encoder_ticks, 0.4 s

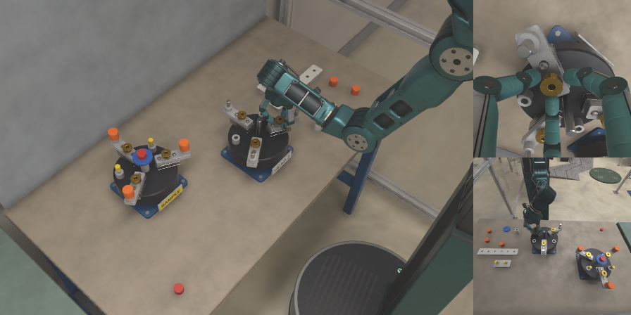R joints 3 15 94 -42 -106 -101, 457 -90 137, 0 0 -100, 9 100 0, 32, tips 0 -24 152, 21 12 153, -21 12 153. Torso joints 820. Camera 121 824 1221, 28 -53 -80, -88 -47 1
2081,2223,3117,1570,839,900,32,0,-24,152,21,12,153,-21,12,153,820

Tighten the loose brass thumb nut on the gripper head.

2106,2146,3226,1698,1067,540,32,0,-24,152,20,12,153,-22,12,153,820
